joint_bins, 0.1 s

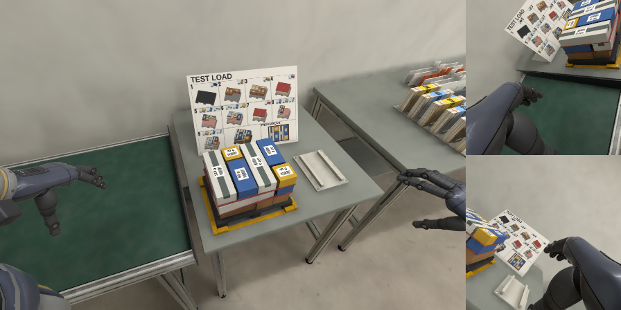R joints 91 27 -41 96 99 -87 -63, 424 -359 205, 56 44 -70, 55 43 71, 96, tips 15 -12 123, 21 106 124, 4 106 125, -13 107 121, -28 103 103. L joints 107 58 -56 127 84 -98 -6, 308 358 233, 0 0 -100, -97 25 0, 96, tips 15 12 123, 21 -106 124, 4 -106 125, -13 -107 122, -28 -104 102. Torso joints 577. Base. Camera 111 10 639, 68 9 -73, 12 -99 0

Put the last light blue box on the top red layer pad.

done
